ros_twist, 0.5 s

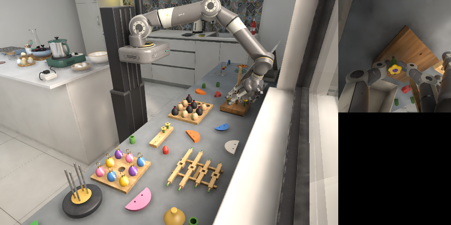R 645 206 872, -26 16 -95, -82 -56 13, 9, tips 0 -18 175, 30 108 169, 0 15 177, -30 108 170. Base. Camera 840 -1044 1451, -45 76 -48, 87 49 -3

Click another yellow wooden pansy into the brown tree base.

twist: {linear: {x: 0.000, y: -0.001, z: -0.004}, angular: {x: 0.00, y: 0.00, z: 0.00}}
gripper: {position: 0.000}
thumb: {thumb_x: 0.000, thumb_y: 0.000, thumb_z: 0.000}
index: {index_x: 0.000, index_y: 0.000, index_z: 0.000}
middle: {middle_x: 0.000, middle_y: 0.000, middle_z: 0.000}
ring: {ring_x: 0.000, ring_y: 0.000, ring_z: 0.000}
cmd_vel: {linear: {x: 0.000, y: 0.000}, angular: {z: 0.000}}
